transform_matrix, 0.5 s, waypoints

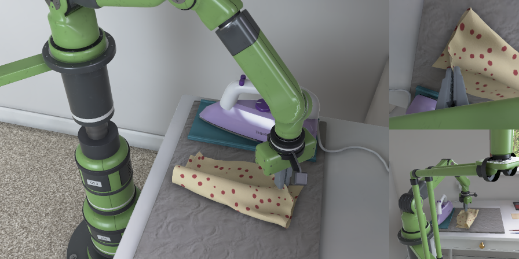R 481 243 22, 1 7 -100, -12 -99 -7, 2. Camera 890 -212 769, -61 36 -70, 51 86 0
matrix: 0.993 -0.116 0.008 0.481 -0.116 -0.991 0.073 0.243 -0.001 -0.073 -0.997 0.022; gripper: 0.002

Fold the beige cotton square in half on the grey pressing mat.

matrix: 0.995 -0.104 0.005 0.481 -0.104 -0.992 0.069 0.243 -0.002 -0.069 -0.998 0.022; gripper: 0.040
